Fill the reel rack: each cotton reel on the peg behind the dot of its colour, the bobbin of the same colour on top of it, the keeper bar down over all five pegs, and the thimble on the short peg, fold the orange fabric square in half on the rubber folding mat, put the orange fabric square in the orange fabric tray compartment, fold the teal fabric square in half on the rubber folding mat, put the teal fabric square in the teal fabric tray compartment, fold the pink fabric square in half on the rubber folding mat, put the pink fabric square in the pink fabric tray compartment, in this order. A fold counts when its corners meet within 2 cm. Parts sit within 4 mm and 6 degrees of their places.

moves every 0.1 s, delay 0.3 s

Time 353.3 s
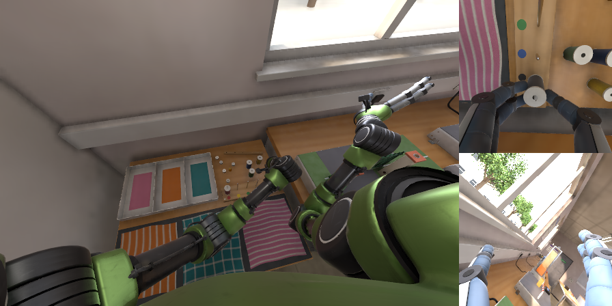C555 R635575366569464562522428434127t500425646i512574647m488574647e569651279 L547676335500600500483500599021t500520645i512480646m488483646e483641267 E490555

L500506499
L500506499
L500506498
L499506498
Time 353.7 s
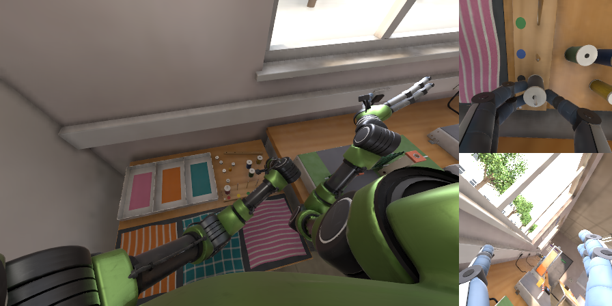C555 R635575367569464562522428434127t500425646i512574647m488574647e569651279 L547679335500600500483500599021t500520645i512480646m488483646e482641266 E490555

L499506498
L499506498
L499505498
hold
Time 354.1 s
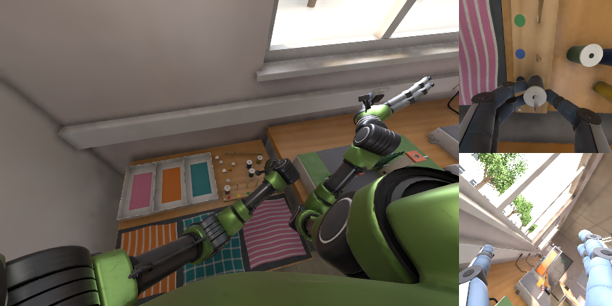C555 R635575367569464562522428434127t500425646i512574647m488574647e569651279 L547681335500600500483500599021t500520645i512480646m488483646e482641266 E490555

L499499499
hold
hold
hold
hold
